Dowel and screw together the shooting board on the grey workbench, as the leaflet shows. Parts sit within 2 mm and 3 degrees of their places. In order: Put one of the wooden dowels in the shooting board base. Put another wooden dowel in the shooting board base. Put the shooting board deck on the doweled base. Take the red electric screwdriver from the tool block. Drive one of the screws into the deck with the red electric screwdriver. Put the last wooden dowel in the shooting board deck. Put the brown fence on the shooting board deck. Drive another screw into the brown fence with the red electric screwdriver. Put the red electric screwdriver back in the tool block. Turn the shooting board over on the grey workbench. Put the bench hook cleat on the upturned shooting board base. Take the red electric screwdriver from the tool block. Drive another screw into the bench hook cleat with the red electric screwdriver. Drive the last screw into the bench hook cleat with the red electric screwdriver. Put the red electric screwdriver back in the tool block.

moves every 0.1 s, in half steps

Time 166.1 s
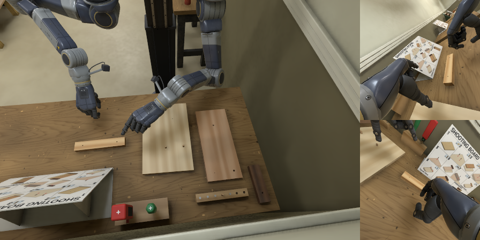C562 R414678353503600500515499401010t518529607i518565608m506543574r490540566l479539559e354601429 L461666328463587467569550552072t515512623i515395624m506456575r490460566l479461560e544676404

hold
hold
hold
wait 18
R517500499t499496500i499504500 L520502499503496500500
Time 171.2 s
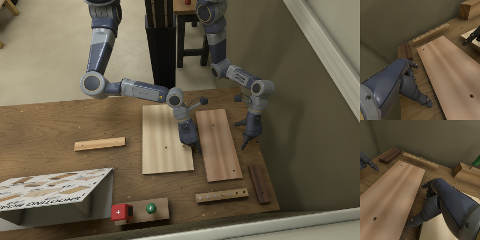C562 R525693328538592504512500401072t515488623i515606624m506543574r490540566l479539559e423641360 L572693334474597496485500599072t515512623i515395624m506456575r490460566l479461560e557681425

L496496501
R496498501 L494496499
hold
hold
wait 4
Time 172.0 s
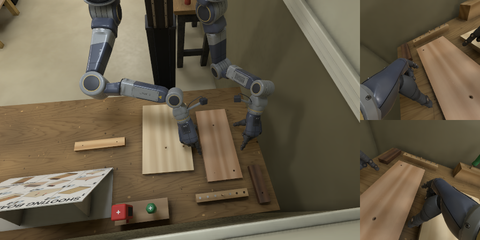C562 R525693328538592504512500401072t515488623i515606624m506543574r490540566l479539559e423641360 L572693334474597496485500599072t515512623i515395624m506456575r490460566l479461560e557681425

R496514501 L497514503
R494530502e499512506 L496530501
R500528503e504510505 L490530500
R507516502499502498500e510508502 L484520500
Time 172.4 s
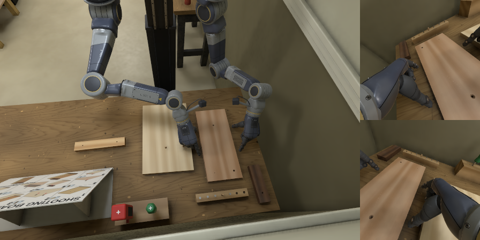C562 R524698328538592504512500401072t515488623i515606624m506543574r490540566l479539559e423643361 L571698334474597496485500599072t515512623i515395624m506456575r490460566l479461560e555682426

R512508505e514504501 L482510500
R516502507 L479500499
R518498503 L476498499
R521498503 L476500499
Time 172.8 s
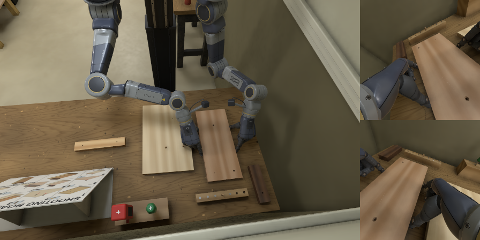C562 R527699328538592504511500401073t511487622i514606624m506543574r490540566l479539559e427643361 L567699333475597496485500599072t511512623i514394624m506456575r490460566l479461560e553682427

R525498505t505501501 L472500497t504500500
R526498507t509502501 L469500497t508500501
R523498509t512503502i505501500 L473502499t512500501i505500501
Rt516504503i507501501 Lt514500501
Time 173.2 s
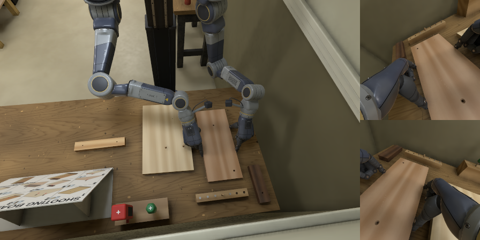C562 R529699327537593503509500400074t504485620i510605623m506543574r490540566l479539559e429643361 L566699333476597496483500599072t505512622i510394623m506456575r490460566l479461560e552683427

Rt518504504i508501501 Lt517500501i507501501
Rt520505504i509501501 Lt518500501
R519496510t522505503i510501501 L475498498t518500502i508501502
R519476510t524506503i511500501 L476480499t519500502i509501502
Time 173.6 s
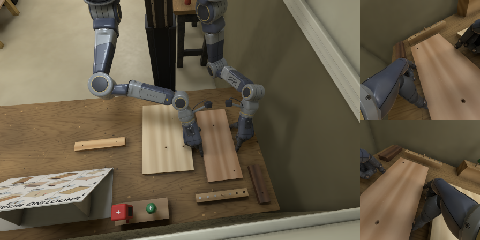C562 R529699327537593503510500400074t505486621i511606623m506543574r490540566l479539559e429643361 L566699333476597496483500599071t505512622i510394622m506456575r490460566l479461560e552683427

R519454510t526506503i512500501e505478491 L474458500t521500502i510501502
R513426513t527505502e501466486 L470434504t525501501
R502416519t527505502i510498502e491466486 L458424506t525502500i511504502
R472434523t528505502e464480494 L425442510t525502500i512504503
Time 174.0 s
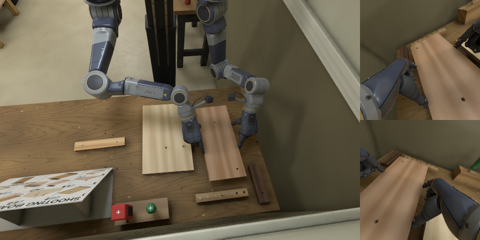C562 R527688327536593503510500400072t508488622i515607623m506543574r490540566l479539559e427637359 L565687333476597495483501599071t507511623i511393623m506456575r490460566l479461560e556681423

R442464524501498494500i509497502e436496504 L394470513t526501499i512504502
R425482528501500494500e422504515 L375488515501506504500t527501499i512504502
R421490529i509497502e418508524 L369494515t525501499i512504502e476508509
R421492529501500494500t528506502i509497502e415508529 L368498516501506504500t526501499i512504502
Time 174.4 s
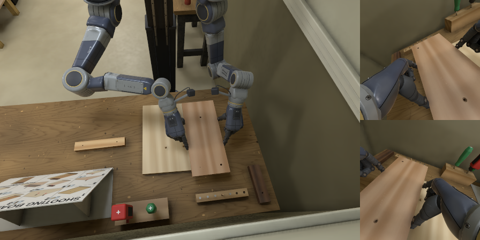C562 R508684330537593503509500400072t509488622i515607623m506543574r490540566l479539559e407637362 L546683336476597495484501599072t510512622i514394623m506456575r490460566l479461560e552682424

R422492528501500494500t528506501e416506536 L366500517501506504500t524500499i511506502
R425492528t529506501i509496502e419502541 L368500516t524500500i511507503
R432494530501500494500t530507501e428500544 L371502516501508504500t523499500i511508503
R450502528t531507501 L389510516t522499501i510510504
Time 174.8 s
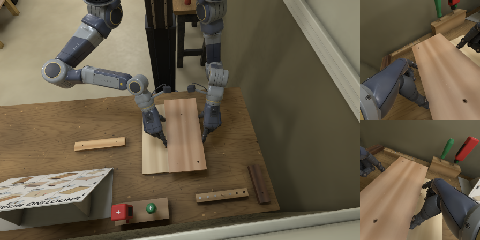C562 R486684334537593502507500400073t511487622i515605624m506543574r490540566l479539559e387637372 L525684338476597497485500599072t508513622i515395623m506456575r490460566l479461560e547683424

R472512523 L409518516t520498501i511511504
R497522518t530509501 L435526512t520498501i511512504
R517522514i510498501 L455530509t523498501i511513503
R526512512t529511501 L465520508t522497501
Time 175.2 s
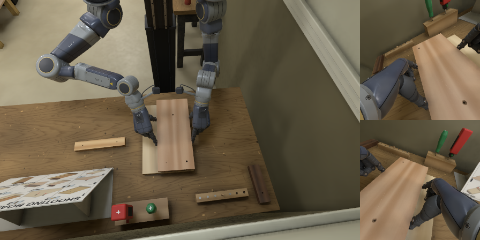C562 R477689335537593502507500400073t512485622i514604624m506543574r490540566l479539559e380639379 L516689339476597497485500599072t507513622i515396624m506456575r490460566l479461560e544684427

R529500513i510499501 Lt521497502
Rt529512502 Lt520496502i511512504
Rt528513502i511501501 Lt519495502
Rt527514502 Lt520495502
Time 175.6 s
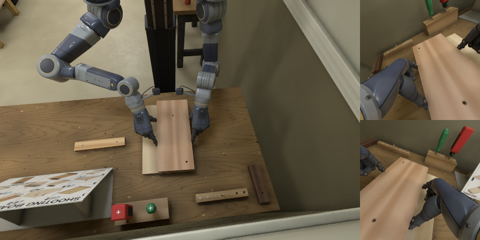C562 R477690335536593502507500400073t513486622i515605624m506543574r490540566l479539559e380640379 L516690339476597497484499599071t506512622i515396624m506456575r490460566l479461560e544685428

Rt527513502 Lt523495502
Rt526512502 Lt522496502
Rt526512502 L468500508
R529494513 L466502510497506505500t521496502
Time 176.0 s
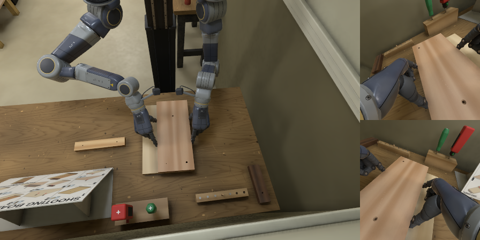C562 R477690335536593503507500400072t511488623i515608623m506543574r490540566l479539559e380640379 L516690339476597496484500599070t506511622i515395624m506456575r490460566l479461560e544685428

R527496514498496494500i511496502 L466506512t520497501
R528496515t526511502 L467504514
R528494515 L468502511t519498501
R529494513i511495503 L468502508
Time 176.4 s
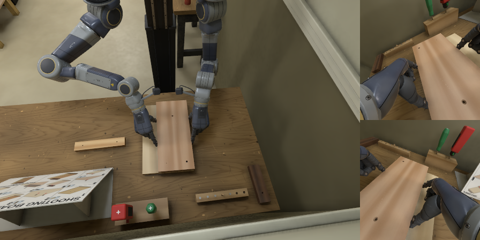C562 R477691336536593502508499400072t511489623i515608623m506543574r490540566l479539559e380640379 L516691340476597495484501599071t506512622i515396624m506456575r490460566l479461560e542685431

R529496510i511494503 L470504507
R530496511 Lt517497501
R531494513t526511502 L469500510t519497501
R530494514i511494503e514504489 L468500511t515497501i512513503
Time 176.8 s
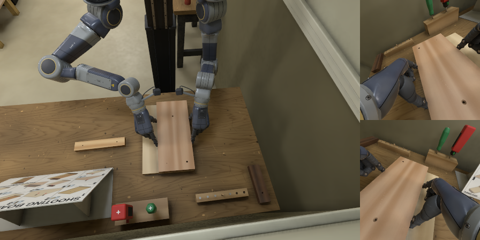C562 R478692336536593502508500400072t511488623i515606623m506543574r490540566l479539559e380641379 L516691340476597495483501599071t506512622i515396624m506456575r490460566l479461560e542685431

R527496514 L466502512499508506500t514497501
R526494512 L464502509t513497501
R525494511 L464500507i512514504
R527494511 L465500505
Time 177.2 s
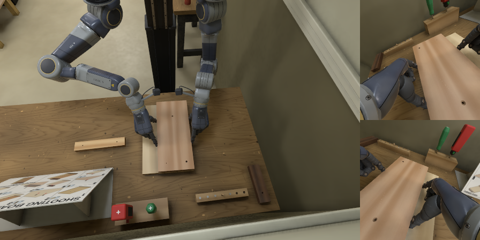C562 R477692336536593502508499400072t512488623i515606623m506543574r490540566l479539559e380640379 L516692340475597494482501598070t504511621i515395624m506456575r490460566l479461560e542686432

R530496511t525512502 L470502507t514497502
R530496511 L471504509
R529496510i511494503 L468504508
R530496509 Li513514504
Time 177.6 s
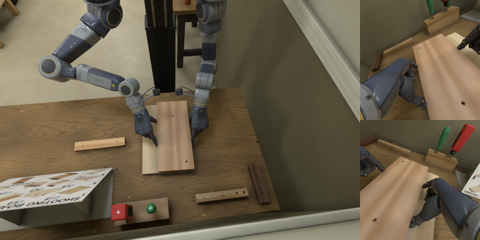C562 R477693336536593502508499400071t512488623i515606624m506543574r490540566l479539559e380641380 L516693340476597494482501598070t504511621i515395624m506456575r490460566l479461560e541686432

Rt524512502
hold
Ri511495502
Rt523512503
hold
Rt522513503
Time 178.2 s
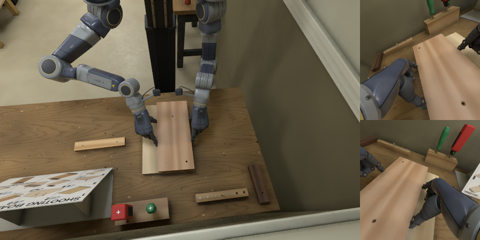C562 R477693335536593501507499400071t512487623i515604624m506543574r490540566l479539559e380641380 L516693340476597494482502598070t504511621i515396624m506456575r490460566l479461560e541686432

Ri511497502
Rt523513503i512498502
Rt524513502
Rt525512502i512498501
hold
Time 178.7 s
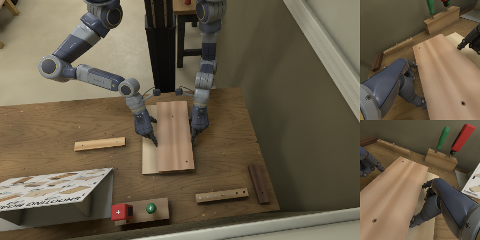C562 R477693336536593502507499400070t512489623i515606624m506543574r490540566l479539559e380641380 L516693340476597494482502598070t504511621i515396624m506456575r490460566l479461560e541686432

hold
R530496511501496494500t525511502
Li514514504
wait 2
Rt524510502
hold
Rt524509502i511496502
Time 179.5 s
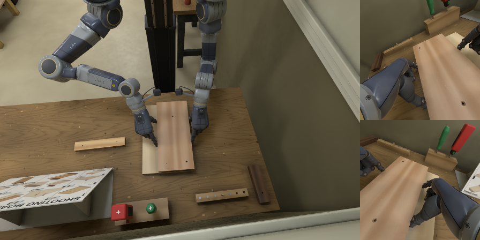C562 R477693336536593501507499400070t511489623i515606623m506543574r490540566l479539559e380641379 L516693340476597494482502598070t504511621i515396624m506456575r490460566l479461560e541686433

R518494509 L479502507
R498494507502496493500i512494502 L501502507503512503500
R485488504502498493500t523508501i510493502 L517494504503512503500
R480476504501500494500i508493502e477478513 L525484505502510506500
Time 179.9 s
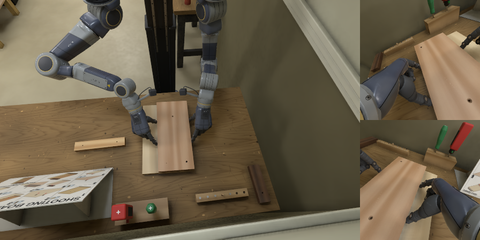C562 R474692336538592503508500400062t525495625i525601625m506543574r490540566l479539559e377640382 L520692340474596496485500599064t517509623i525404627m506456575r490460566l479461560e542686433

R491470495501500494500t514503499i503495501 L517476499499508508500t503500500i504508501
R509474480t498497499i494503499 L502472483499504511500t498503500i500502500
R530482465500502497500t485492499i491506498 L483478464499502514500t497504500i496495499
R543492452501502494500t483491499i492507498 L470490445498502517500t500503500i491487497
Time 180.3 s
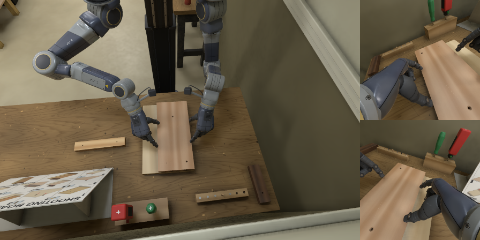C562 R476687331541591503508500400064t529494624i522602625m506543574r490540566l479539559e378637379 L519687336466594496488500599064t516511623i526408627m506456575r490460566l479461560e545684427

R544498453501500494500t486494499i493504499e541498461 L467498441498500517500t499501500i490487497
R538500461e537494467 L469500450499500514500i492491497
R527502473499500498500e529502479 L478504467498500510500
R515508487e516508492 L489508483i498499499
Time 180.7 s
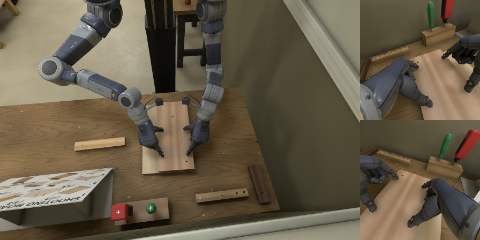C562 R485688322543590504508500400072t515488623i515606624m506543574r490540566l479539559e386636372 L512688324457590496488499599071t515512623i516395624m506456575r490460566l479461560e548681419

R506514495499500498500e509510498 L496512495
R502516499e503510500 L497514500498500501500
R501518502e504512502 L498518501
R500518503e503512503 L500520503
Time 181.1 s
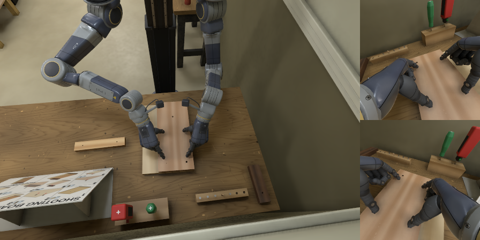C562 R486690321544590503508500400072t515488623i515606624m506543574r490540566l479539559e387638372 L511690324456590494488501599072t516512623i516394623m506456575r490460566l479461560e547682420

R500522503e503512503 L500524503
R501528502e505514503 L500528503t499500500
R501528502 L498528501
L497528503t497499500
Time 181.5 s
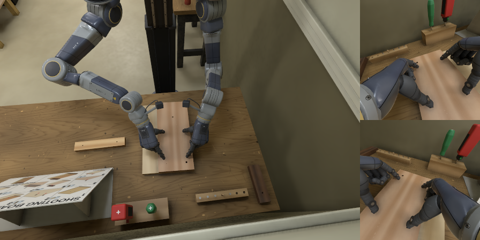C562 R486692321544590503508500400074t518486622i516606624m506543574r490540566l479539559e387639373 L512692323456589494488501599073t518513623i517395624m506456575r490460566l479461560e547682420

Rt496503501 Li498500500
Rt495503501 Lt496498500i498502500
Rt494504501 Lt495498500i497503500
Li497504501
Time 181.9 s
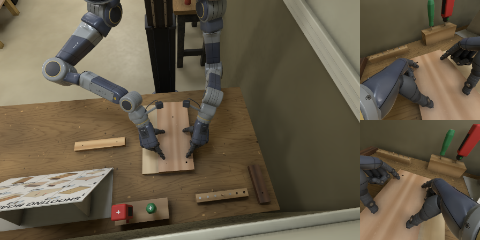C562 R486692321544590503508499400074t518486622i516606624m506543574r490540566l479539559e387639373 L512692323456589494488501599073t518514622i517395623m506456575r490460566l479461560e547682420

Rt493505501i499498500 Lt494497501i497506502
Rt492505501 Li497508502
Ri498498501 Lt493496500i497509502
Rt491506501i498497501 Lt493496500i497510502
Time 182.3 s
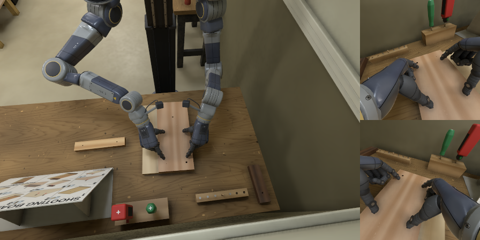C562 R486692321545589503508499400075t518486622i516607623m506543574r490540566l479539559e387639373 L512692323455589494488501599073t517514622i516396624m506456575r490460566l479461560e547682420

Li497511502
Rt491507501 Lt494495501i498512503
Rt491507501i499496501 Lt495494501i498513503
hold
Rt491508501i499495501 Lt494493501
Rt490508502 Lt493492501
Rt490509502 L498526504t491493501
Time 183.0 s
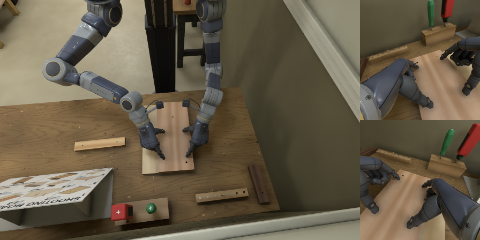C562 R486692321545589503508500400075t517486622i515608623m506543574r490540566l479539559e387639373 L512692323455589494488501599072t517514622i516396624m506456575r490460566l479461560e547682420

Ri499493502 Lt490493501
Rt490510502i499491503
Ri499489503 Lt490493500i497513502
Rt489510502i499487504
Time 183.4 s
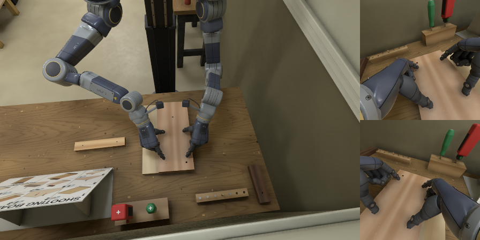C562 R486692321545589503508500400074t517486622i515607623m506543574r490540566l479539559e387639373 L511691323455589493488501599073t516514622i515397624m506456575r490460566l479461560e547682420

Ri499486504
Rt488511502i499484504 Lt492493501
Lt494493501
Rt488512502 Lt495493501
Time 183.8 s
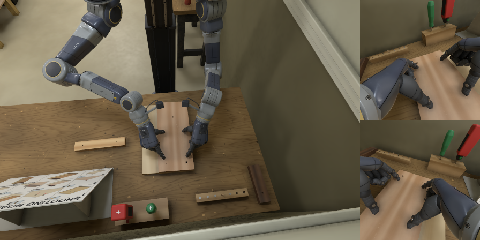C562 R486692321545589503507499400074t516486622i515605624m506543574r490540566l479539559e387640373 L511692323456589492488502599072t516514622i515397624m506456575r490460566l479461560e547682421

Lt499494501i499512503
Rt488513502 Lt497494501
Lt496494502
R497524503 L498522504t495494501
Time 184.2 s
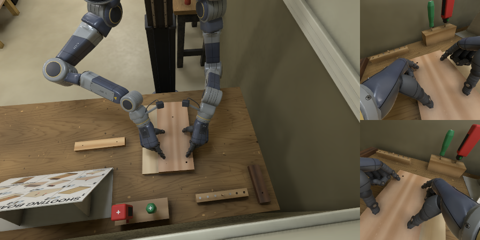C562 R486691321545589503507499400073t515486622i515604624m506543574r490540566l479539559e387640373 L512692323456589492488503599072t518514622i516397625m506456575r490460566l479461560e546682421

R495512504t489514502 L501512504
R493498504 L504498505
R492482499t490512502 L507480505
R493468501t494508501e491476495 L506466508t500499501i498508501
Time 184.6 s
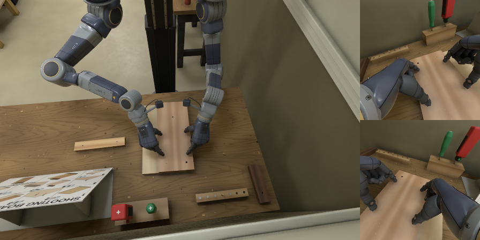C562 R485689321543590504508501400054t505498625i514592627m506543574r490540566l479539559e386638373 L512689324456590495488500599061t513508622i514408627m506456575r490460566l479461560e547682420

R494462505t503497500i500508499e491474495 L505462506t501503501i500495499
R494470505t509490499i501513498e493482498 L505470506t502504501i501488498
R497484503t509489498i501512497 Lt499503500i502487498
Rt507493499 L501496502t500502500
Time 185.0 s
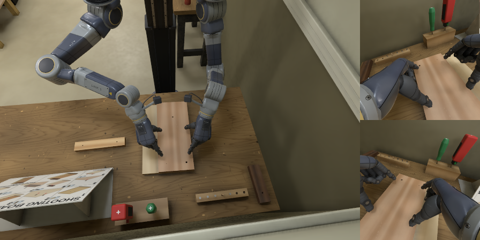C562 R484683321543590503508500400069t513490624i515604624m506543574r490540566l479539559e385634372 L513684324456590495488500599070t514512623i515397624m506456575r490460566l479461560e549681417

Ri500503499 Lt500501500
hold
Li500499500
hold
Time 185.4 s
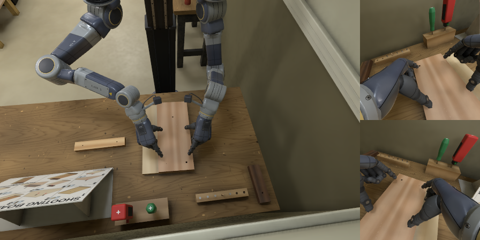C562 R484684321543590503508500400071t516488623i515605624m506543574r490540566l479539559e385634372 L513684324456590495488500599072t515513623i516394624m506456575r490460566l479461560e549681417

R503500503 L501502504
R503502503 L503502503
hold
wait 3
Lm500500502
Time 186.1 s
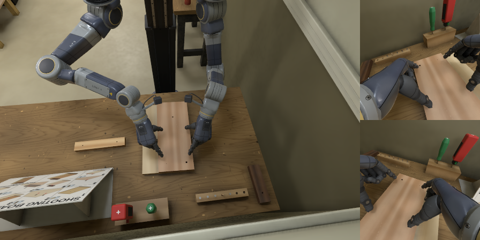C562 R484684321543590503508500400071t516488623i515605624m506543574r490540566l479539559e385634372 L514684324456590495488500599072t515512623i516394624m506456575r490460566l479461560e549681417

Li502500500m499497517r500501508l500501503
Li504500500m498478540r499493534l501501520
Li505500500m498456545r497462553l498482543
Lm499446533r498437545l493447543
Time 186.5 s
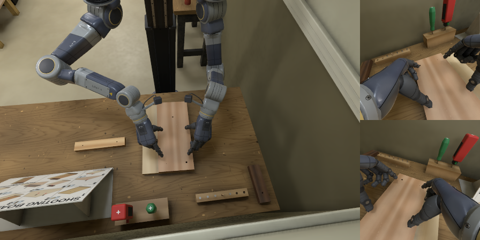C562 R484684321544590503508500400071t516488623i515605624m506543574r490540566l479539559e385634372 L514684324456590495488500599086t515512623i520395624m504428619r489443612l479457592e549681417

Lm500457513r499447524l490437524
Lm500477502r499467503l495456503
Lm500490499r500486498l499478493
hold
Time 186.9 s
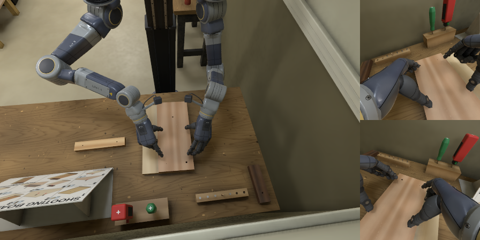C562 R484684321544590503508500400071t516488623i515605624m506543574r490540566l479539559e385634372 L514684324456590495488500599096t515512623i521395624m504395625r488396622l472400605e549681417

hold
Lm500499500
hold
Ll500498499
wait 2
R499492511 L500482503
